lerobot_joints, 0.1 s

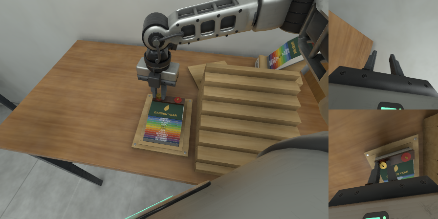R joints 90 39 -103 106 -93 78 106, 418 -141 64, 0 0 -100, -61 -79 0, 19. L joints 110 66 -134 116 164 39 -154, 568 278 194, 96 -15 -23, 23 -4 97, 36. Torso joints 485. Base. Head -23 55. Camera 106 -28 447, 53 -22 -82, -39 -92 0
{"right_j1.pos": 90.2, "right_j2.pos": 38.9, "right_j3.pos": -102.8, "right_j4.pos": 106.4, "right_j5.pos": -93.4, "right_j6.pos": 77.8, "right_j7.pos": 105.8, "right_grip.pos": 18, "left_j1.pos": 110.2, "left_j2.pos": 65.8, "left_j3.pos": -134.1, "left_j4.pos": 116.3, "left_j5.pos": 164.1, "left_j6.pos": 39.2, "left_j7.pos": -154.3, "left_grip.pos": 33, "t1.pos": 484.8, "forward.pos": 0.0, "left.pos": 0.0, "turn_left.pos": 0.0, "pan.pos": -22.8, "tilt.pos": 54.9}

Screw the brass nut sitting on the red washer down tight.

{"right_j1.pos": 90.1, "right_j2.pos": 38.9, "right_j3.pos": -102.7, "right_j4.pos": 106.5, "right_j5.pos": -93.4, "right_j6.pos": 77.9, "right_j7.pos": 108.3, "right_grip.pos": 9, "left_j1.pos": 110.2, "left_j2.pos": 65.8, "left_j3.pos": -134.1, "left_j4.pos": 116.3, "left_j5.pos": 164.1, "left_j6.pos": 39.2, "left_j7.pos": -154.4, "left_grip.pos": 33, "t1.pos": 484.8, "forward.pos": -0.1, "left.pos": 0.0, "turn_left.pos": 0.0, "pan.pos": -22.8, "tilt.pos": 54.9}
